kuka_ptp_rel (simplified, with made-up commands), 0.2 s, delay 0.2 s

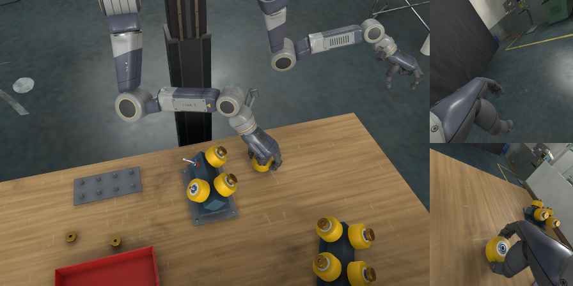R joints 1 29 -60 87 15 -65 17, 428 117 37, 0 0 -100, 71 70 0, 52, tips 16 13 124, 24 79 125, 6 80 125, -10 42 56, -22 42 51. L joints 92 23 -18 85 23 -58 -15, 266 698 80, 19 16 -97, -49 -84 -23, 62, tips 15 -8 124, 24 -85 125, 6 -85 125, -10 -40 67, -21 -39 59. Torso joints 664. Base. Camera 1009 -188 870, -63 16 -76, 26 97 0

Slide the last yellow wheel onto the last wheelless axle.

R: PTP_REL {A1 -0.16, A2 1.59, A3 1.11, A4 2.82, A5 1.28, A6 -3.82, A7 0.17}
R: GRIP(37.1)
L: GRIP(62.0)
